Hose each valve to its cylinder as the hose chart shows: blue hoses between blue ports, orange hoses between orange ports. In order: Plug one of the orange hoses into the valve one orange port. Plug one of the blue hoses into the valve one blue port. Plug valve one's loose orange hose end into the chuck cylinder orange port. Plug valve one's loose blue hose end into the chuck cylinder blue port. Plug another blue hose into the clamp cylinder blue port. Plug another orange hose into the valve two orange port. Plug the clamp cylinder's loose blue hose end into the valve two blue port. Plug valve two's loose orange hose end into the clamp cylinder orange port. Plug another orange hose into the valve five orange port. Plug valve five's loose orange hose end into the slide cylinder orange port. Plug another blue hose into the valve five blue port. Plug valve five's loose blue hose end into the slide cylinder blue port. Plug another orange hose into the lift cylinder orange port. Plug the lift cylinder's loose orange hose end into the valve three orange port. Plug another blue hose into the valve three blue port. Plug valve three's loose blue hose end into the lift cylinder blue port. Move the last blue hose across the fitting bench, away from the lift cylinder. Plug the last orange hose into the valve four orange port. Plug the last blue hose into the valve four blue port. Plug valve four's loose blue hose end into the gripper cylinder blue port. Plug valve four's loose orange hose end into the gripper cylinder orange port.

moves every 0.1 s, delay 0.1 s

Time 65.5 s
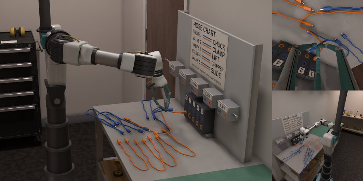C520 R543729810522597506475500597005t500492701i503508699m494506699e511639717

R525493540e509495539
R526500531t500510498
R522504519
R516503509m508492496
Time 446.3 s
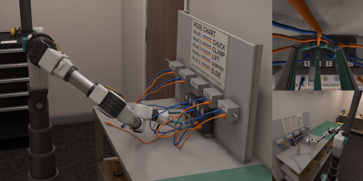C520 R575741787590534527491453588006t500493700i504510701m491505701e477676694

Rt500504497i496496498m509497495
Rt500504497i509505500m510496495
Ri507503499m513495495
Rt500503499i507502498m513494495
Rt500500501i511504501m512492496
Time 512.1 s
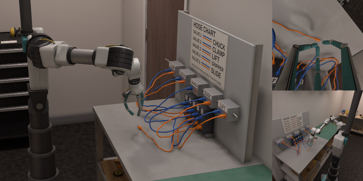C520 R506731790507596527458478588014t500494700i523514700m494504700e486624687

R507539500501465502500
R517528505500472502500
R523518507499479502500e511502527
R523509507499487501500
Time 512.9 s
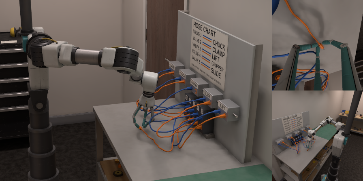C520 R514746792489596526423476559014t500494700i523514700m494504700e491629699

hold
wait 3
R500503501500497500500
R501507502500495500500
R501512503500494500500
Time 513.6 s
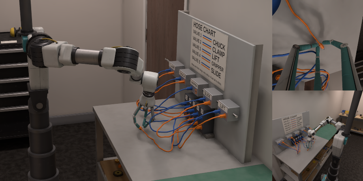C520 R514746792490596526423476559014t500494700i523514700m494504700e491629700

R500514503500495499500
R499513502
R499509501
hold
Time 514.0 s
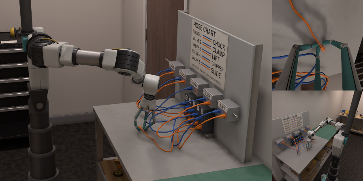C520 R514751792488596525419476554014t500494700i523514700m494504700e492632702

R498503501t500498500
Rt500497501
R498502501t500495502
Rt500494503
Rt500500501i492494500m506496496
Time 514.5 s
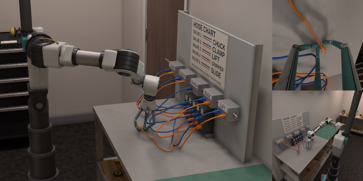C520 R515751792489596525419477554013t500495699i523514699m494504700e492633702

Rt500503499i485491495
Rt500506498i485491495
Rt500509496i485492494
Rt500510496i487493495
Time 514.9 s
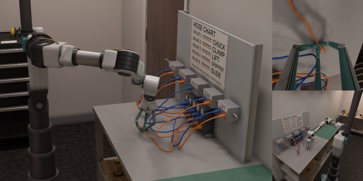C520 R515751792489596525419477554003t500496698i512507697m496504698e492633702

Rt500512495i487492495
Rt500513495
Rt500506498
Rt500503499
Rt500502499
Rt500504499
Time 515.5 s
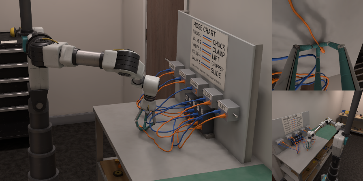C520 R515752793489596525419477554002t500497698i511507696m495505698e492633703

Rt500505499i487492495
Rt500507498
Rt500509498
Rt500510497
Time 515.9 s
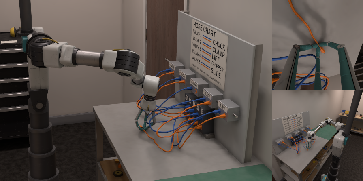C520 R515752793489596525419477554002t500497698i510507697m495504698e492633703

R497501501t500511496
R492500501t500512495
R486499501
R476497502500501501500t500509496e498495493
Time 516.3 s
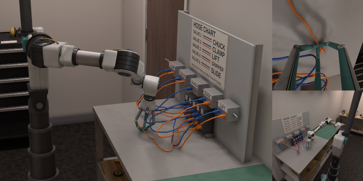C520 R514752793489596525419477554002t500498698i510508697m495505698e492633702

R468493503t500504498e498493493
R461486509500501500500t500502499e499490496
R458479516500501500500t500502499
R456471525
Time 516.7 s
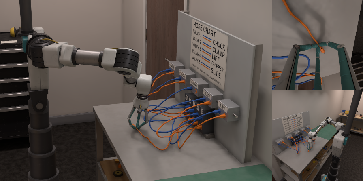C520 R504749794489596525420476554002t500496699i510506697m495504698e492630701

R458462532500502500500t500503499i486492495
R465455531500504500500
R475449524500508500500e500474505
R492442509500513501500i485493494e494468490
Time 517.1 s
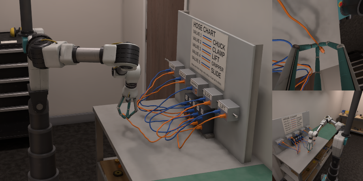C520 R491736804490596526421477557002t500495699i510505697m495502698e492625704

R507436496500518501500e489464479
R519433486500522501500e484466468
R524430481500524501500e481466466
R528432479500525500500e480469468
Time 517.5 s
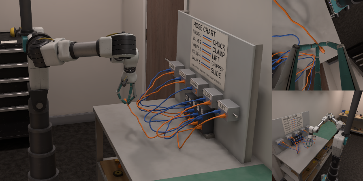C520 R494715803495596528436476573002t500495699i510504697m495502698e490614699

R530437480500526500500e480471472
R534449481499527500500i485493494e484479479
R538461484499529501500e488484485
R542475485499531501500
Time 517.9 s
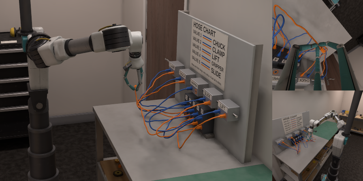C520 R505694795504596528462476589002t500494699i510504697m495502698e483603689

R546483486499533500500
R546489486499533500500
R547491488499533499500
R548495491500531499500e504497511
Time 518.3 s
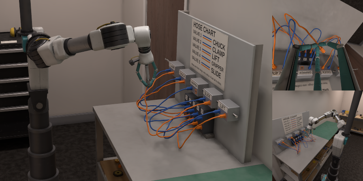C520 R522689790513596524498476597002t500494699i510504697m495502698e481601688

R550500496500530499500e507498517
R552508502500527499500e512502526
R553514507500525499500e515507531
R552519511500523500500
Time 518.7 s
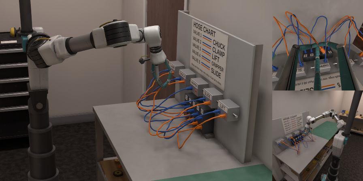C520 R540690788521596518532476592002t500494699i510504697m495502698e484600694

R550519512500523499500
R544518511499522499500
R536515511499520499500
R526510509500516499500
